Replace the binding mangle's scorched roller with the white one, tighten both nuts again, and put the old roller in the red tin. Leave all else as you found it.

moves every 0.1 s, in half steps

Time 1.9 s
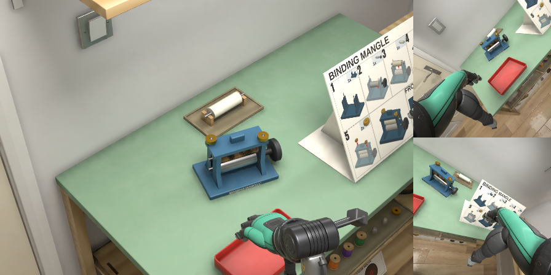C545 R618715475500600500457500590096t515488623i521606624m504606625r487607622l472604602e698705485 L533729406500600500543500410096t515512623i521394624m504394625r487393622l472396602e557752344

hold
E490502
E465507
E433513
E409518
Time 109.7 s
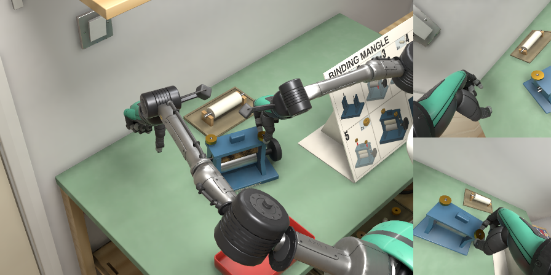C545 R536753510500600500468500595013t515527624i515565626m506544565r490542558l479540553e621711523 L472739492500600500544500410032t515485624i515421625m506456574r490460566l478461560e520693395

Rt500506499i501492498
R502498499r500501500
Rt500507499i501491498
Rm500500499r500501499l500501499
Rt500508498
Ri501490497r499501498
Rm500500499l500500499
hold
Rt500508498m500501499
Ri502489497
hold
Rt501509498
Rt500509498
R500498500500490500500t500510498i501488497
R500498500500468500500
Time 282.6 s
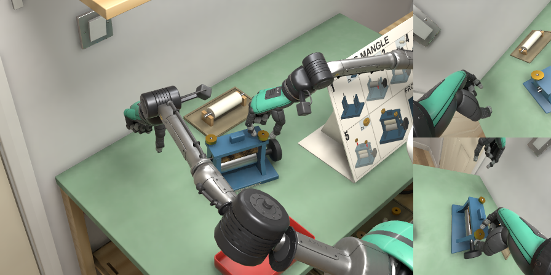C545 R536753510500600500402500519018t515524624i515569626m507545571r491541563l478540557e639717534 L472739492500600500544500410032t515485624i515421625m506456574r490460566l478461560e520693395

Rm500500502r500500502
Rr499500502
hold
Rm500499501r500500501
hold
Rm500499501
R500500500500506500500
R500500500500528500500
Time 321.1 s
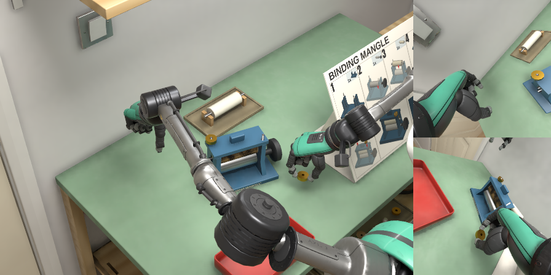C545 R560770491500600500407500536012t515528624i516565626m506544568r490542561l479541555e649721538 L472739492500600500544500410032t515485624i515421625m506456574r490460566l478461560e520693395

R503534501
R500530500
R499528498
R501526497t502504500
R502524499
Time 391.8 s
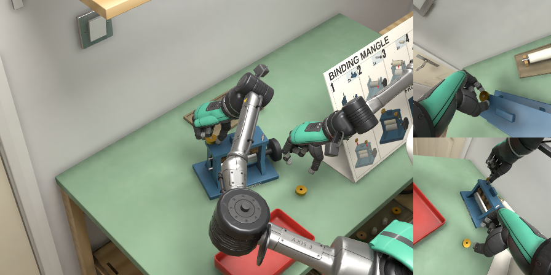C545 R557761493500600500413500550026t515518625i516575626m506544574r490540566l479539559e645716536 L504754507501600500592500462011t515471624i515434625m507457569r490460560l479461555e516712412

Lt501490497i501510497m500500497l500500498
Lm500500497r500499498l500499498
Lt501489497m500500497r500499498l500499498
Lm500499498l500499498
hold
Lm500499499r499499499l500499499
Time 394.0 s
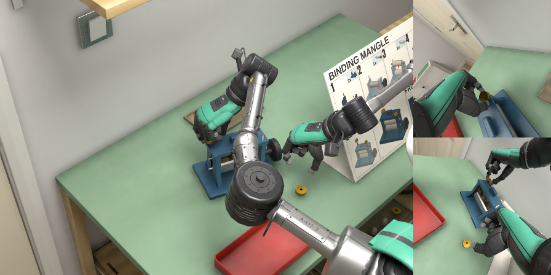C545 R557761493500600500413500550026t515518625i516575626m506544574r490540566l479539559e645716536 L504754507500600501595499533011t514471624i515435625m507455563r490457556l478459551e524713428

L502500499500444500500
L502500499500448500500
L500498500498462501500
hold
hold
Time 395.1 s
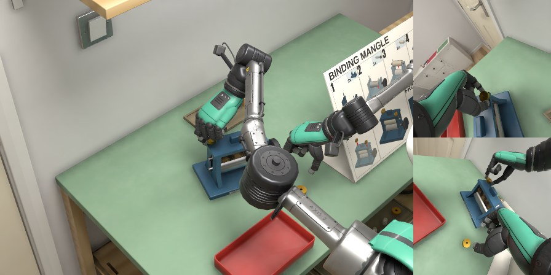C545 R557761493500600500413500550026t515518625i516575626m506544574r490540566l479539559e645717536 L504754507500600500579500561011t515471624i515435625m507455563r490457556l478459551e531711438

hold
hold
L500500500
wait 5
R500500500
hold
hold
Lt501490497
hold
hold
hold
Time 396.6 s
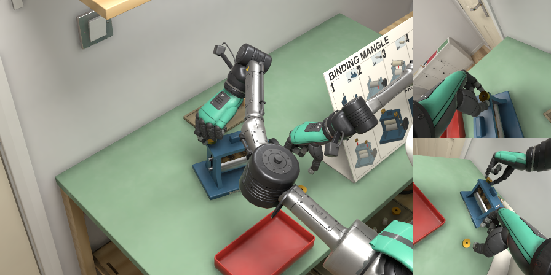C545 R557762493500600500413500550026t515518625i516575626m506544574r490540566l479539559e645717536 L504754507500600500579500561012t514472624i515434625m507455563r490457556l478459551e531711438

hold
hold
hold
hold
Lt501494499i501506499
Lt500499500i500501500
Lt500501500i500499500
Lt500501500i500499500
Lt500501500i500499500
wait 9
L500500500500508500500
L500500500500528500500
L501498497500546500500
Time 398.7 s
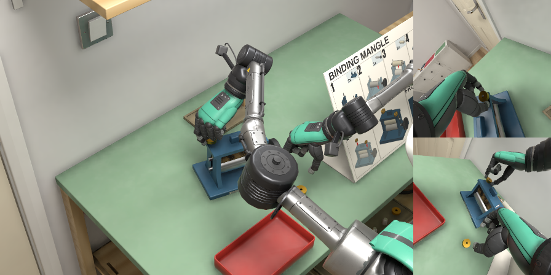C545 R557762493500600500413500550026t515518625i516575626m506544574r490540566l479539559e645717536 L504754507500600500584500554015t514473624i515432625m507455563r490457556l478459551e530710436

L501498497500552500500
L499500498502556499500
L499500498502560499500
L499498498500562500500
L499498498500562500500i500501499
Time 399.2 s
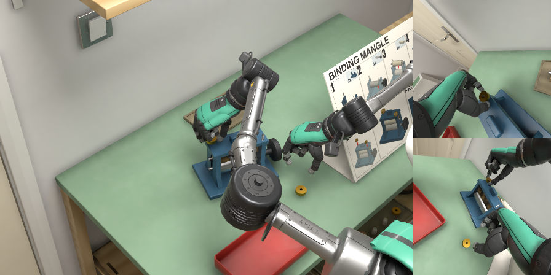C545 R557762493500600500413500550026t515518625i516575626m506544574r490540566l479539559e645717536 L504754507500600500600500504015t514474625i515432625m507455563r490457556l478459551e521710423

L499498498502564499500i500502500
L500500500502564499500i500501500
L499500498500562500500t500499499
L499500498500562500500
L500500500502564499500
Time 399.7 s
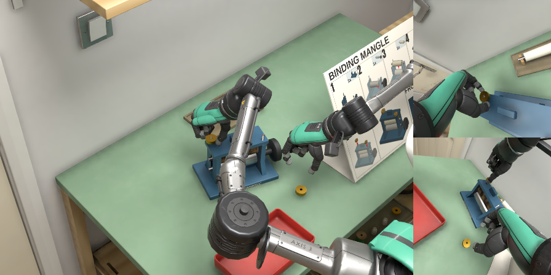C545 R557762493500600500413500550026t515518625i516575626m506544574r490540566l479539559e645717536 L504754507500600500586500449015t514474624i515433625m507455563r490457556l478459551e515713409

L500500500502564499500
L500500500502562499500
L500500500502562499500
L499500498501564497500
L497498499499564498500
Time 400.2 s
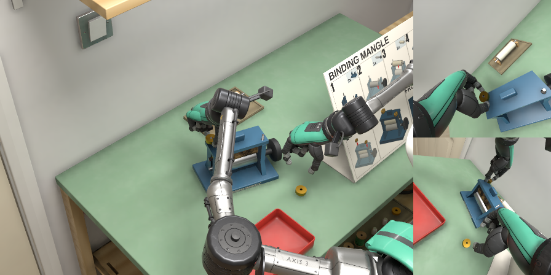C545 R557762493500600500413500550026t515518625i516575626m506544574r490540566l479539559e645717536 L504754507500600500543500410015t514474624i515433625m507455563r490457556l478459551e513718401

L497500499500562500500
L500500500502544499500
L502500499502520499500t500499500
Li500501500
hold
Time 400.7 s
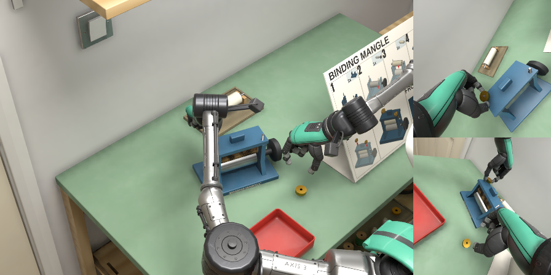C545 R557762493500600500413500550026t515518625i516575626m506544574r490540566l479539559e645717536 L504754507501600500513500401014t514473624i515433625m507455563r490457556l478459551e512721400

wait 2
Li500502499
hold
Lt500500501
hold
Lt501500501i501498501m500501505r500502505l500502504
L503498501t501494500i500497501m499501511r500503511l501502509
Lt501493500
Lt501497499i500501500m500500506r500501505
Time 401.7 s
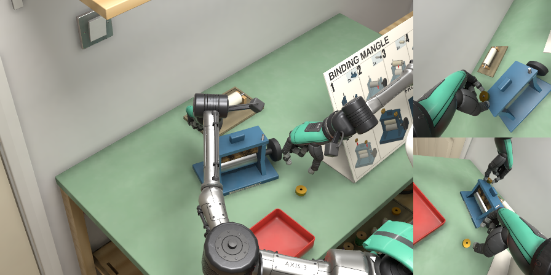C545 R557762493500600500413500550026t515518625i516575626m506544574r490540566l479539559e645717536 L504754507501600500513500401013t514472625i515430626m506457572r490460565l479461559e512721400

Lt501494498i500506499m500500501l500501500
Lt501489497i501511498m500500497r500500497l500500497
L500500500t501487496i501511497
Lm500500497r500500497l501500497
L500498500t502488497i501509498m500500497r500500497l501499498
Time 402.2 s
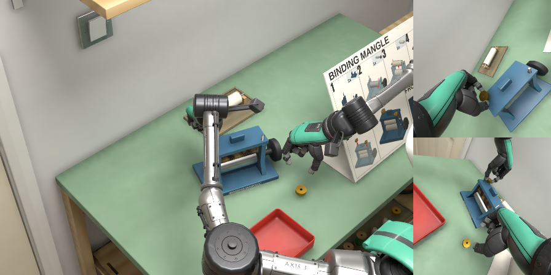C545 R557762493500600500413500550026t515518625i516575626m506544574r490540566l479539559e645717536 L504754507501600500513500401010t514471624i515434625m506457571r490460563l479461557e512721400

Lt502492498i501505499m500500497l501499498
Lt501494499i500503500m500500497r500500497l500500498
Lr500499498l500500498
Li500504499m500499499
Ll500499500
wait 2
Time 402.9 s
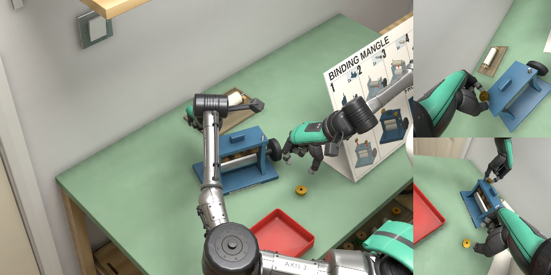C545 R557762493500600500413500550026t515518625i516575626m506544574r490540566l479539559e645717536 L504754507501600500513500401012t514471625i515434625m506456567r490459559l479459554e512721400

hold
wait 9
L500500500500492500500
L500500500500464500500
L500498500500436500500
L500498500498424501500
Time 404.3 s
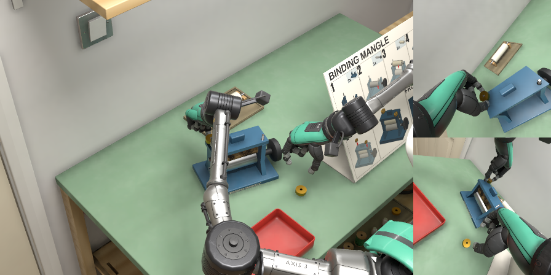C545 R557762493500600500413500550026t515518625i516575626m506544574r490540566l479539559e645717536 L504754507501600500543500410012t514471625i515434625m506456567r490459559l479459554e513720400

L501500502498424501500t502492498i501505499
L501500502500424500500t502491498i501506499r500499499l500500499
L500498500500422500500t502490497i501507498m500500498
L500498500500422500500t502488497i501508498r500499498l500499498
L501500502498422501500t502488497i501509498m500500497r499499498
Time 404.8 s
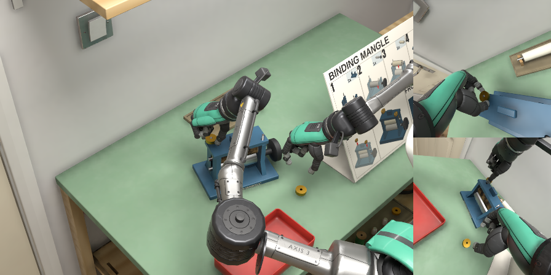C545 R557762493500600500413500550026t515518625i516575626m506544574r490540566l479539559e645717536 L504754507501600501591500458011t514471624i516434625m506456565r490458558l478459552e515716410

L501498502498424501500t502487497i501509498m500499498
L500498500498424501500r500499498l500500499
L500500500498422501500
L500500500497426499500
L503500501499438498500
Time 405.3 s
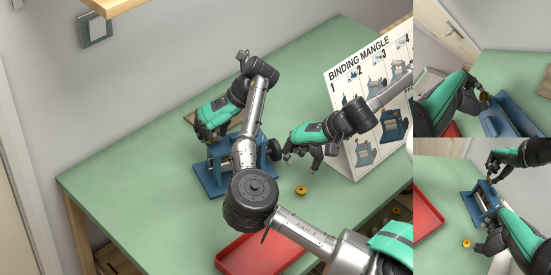C545 R557762493500600500413500550026t515518625i516575626m506544574r490540566l479539559e645717536 L504754507500600500597500524012t514471625i516434625m506455563r490457556l478459551e522716427

L502500499499448498500
L500500500499454498500
L500500500498454501500t503490497i501507498
L502500499498460501500t503494499i500504499
L501498497500476500500m500501502r500501502l501500501
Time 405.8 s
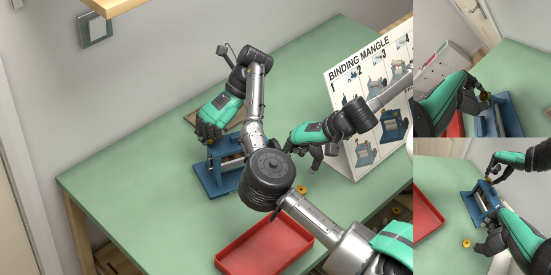C545 R557762493500600500413500550026t515518625i516575626m506544574r490540566l479539559e645717536 L505754507500600500580500560012t515471625i515433625m506455563r490457556l478459551e530713437

Lt502494499l501501502
L499500498t501494499m500501503r500501503
hold
hold
L500498500
L499496498e502490499
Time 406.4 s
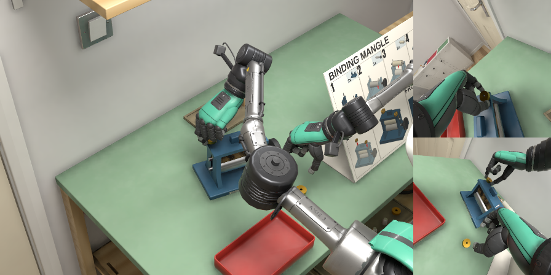C545 R557762493500600500413500550026t515518625i516575626m506544574r490540566l479539559e645717536 L505754507500600500579500561011t515471625i515434625m506456566r490458559l479460553e531712438

hold
Ll500500501
L500496500t501491498i501505499e503490498
Lt501490497i501507498m500499499r499500499l500499500
L502494499t501489497i501508498m500499498r499499498l500499498
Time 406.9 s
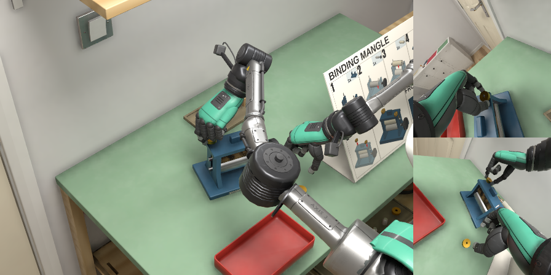C545 R557762493500600500413500550026t515518625i516575626m506544574r490540566l479539559e645717536 L505753507500600500579500561011t515471625i516434625m506455565r490458558l478459553e531710438

L502498499t501488497i501509498
Lm500500498r500499498
Ll500500499
L499498498
hold
hold
Li501510497r500500499
hold
hold
Lt501487496
hold
hold
hold
L501500497
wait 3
Lt501493498i501505499
Lt500499500i500501500
Lt500501500i500499500
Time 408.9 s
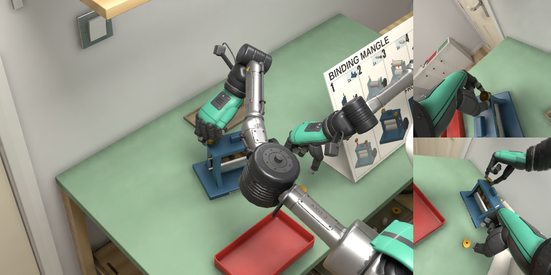C545 R557762493500600500413500550026t515518625i516575626m506544574r490540566l479539559e645717536 L504753507500600500579500561013t515472625i515434625m506455563r490457556l478459551e531710437

Lt500501500i500498500
Lt500501500i500498500
Lt500501500i500498500
Li500499500
Li500501500
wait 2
Lt500502500m500501504r500500503l500501501
Li500499500m500500506r500501504l501502505
Lm500500506r500502507l500501504
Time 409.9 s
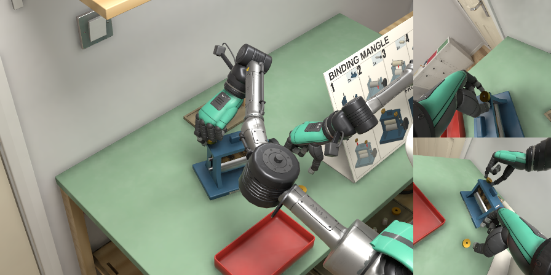C545 R557762493500600500413500550026t515518625i516575626m506544574r490540566l479539559e645717536 L504754507500600500579500561017t514476625i515432625m506456568r490458559l478460554e531710437

Lm500500502l501501503
Lm500500502r500499503l500500502
Lm500500502r500500502
Lr500500502l500500502
Lm500500502
Lm500500502l501500502
Lm500500502r500501501
Lt501493499i500504500m500500502
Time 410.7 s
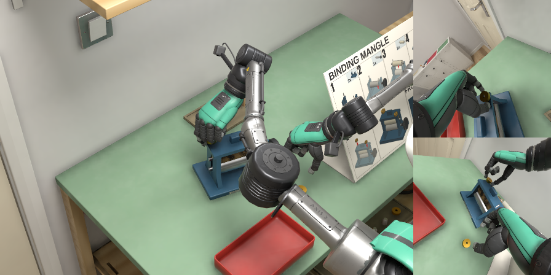C545 R557762493500600500413500550026t515518625i516575626m506544574r490540566l479539559e645717536 L504754507500600500579500561017t514476625i515431625m507456573r490459565l479461559e531710437

Ll500500501
Li500504500
Lt500499500i500501500
Lt500494499i500505499m500500499r500500499l500500499
Lt501490497i501509497m500500497r500500497l500500497
Lt501488497i501511497l501500497
Lt501488497i501511497m500500497r500500497
